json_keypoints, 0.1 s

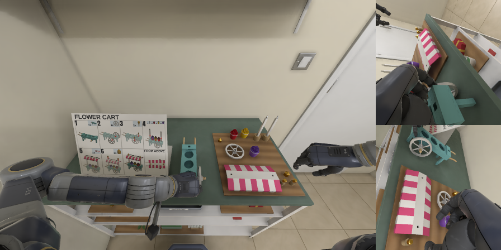R 354 -412 188, 15 -7 -99, 44 90 0, 25, tips 15 19 124, 15 75 125, 7 43 74, -10 40 66, -21 39 60. L 343 -3 86, 52 -2 -86, 3 100 0, 45, tips 14 -5 124, 14 -85 125, 6 -45 63, -10 -43 56, -22 -42 51. Base. Head 0 41. Camera 116 -1 607, 75 0 -66, 0 -100 0
{"right": {"points": [335.2, -403.4, 306.2, 343.8, -432.1, 187.8, 363.4, -391.8, 188.0], "thumb": [14.9, 19.3, 124.1], "index": [14.7, 74.7, 125.0], "middle": [6.6, 43.4, 74.3], "ring": [-9.6, 40.1, 65.6], "little": [-21.1, 39.3, 59.7]}, "left": {"points": [281.2, -0.6, 189.3, 344.1, 29.3, 86.4, 341.9, -35.5, 86.6], "thumb": [14.3, -5.4, 124.4], "index": [14.1, -85.4, 125.5], "middle": [6.1, -45.2, 62.7], "ring": [-10.2, -43.4, 55.6], "little": [-22.0, -41.8, 50.9]}, "base": [0.0, 0.0, 0.000], "head": [0.000, 0.721]}

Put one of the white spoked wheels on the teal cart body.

{"right": {"points": [335.4, -403.5, 306.0, 343.9, -432.2, 187.7, 363.5, -391.9, 187.8], "thumb": [14.8, 19.0, 124.1], "index": [14.7, 75.1, 124.8], "middle": [6.5, 43.5, 74.5], "ring": [-9.7, 40.2, 65.4], "little": [-21.6, 38.7, 59.3]}, "left": {"points": [281.5, -0.8, 188.6, 344.5, 30.2, 85.8, 342.2, -36.4, 85.9], "thumb": [14.3, -3.8, 124.4], "index": [14.1, -87.9, 125.5], "middle": [6.1, -44.4, 62.5], "ring": [-10.5, -42.9, 55.8], "little": [-21.4, -41.2, 51.0]}, "base": [0.0, 0.1, 0.000]}
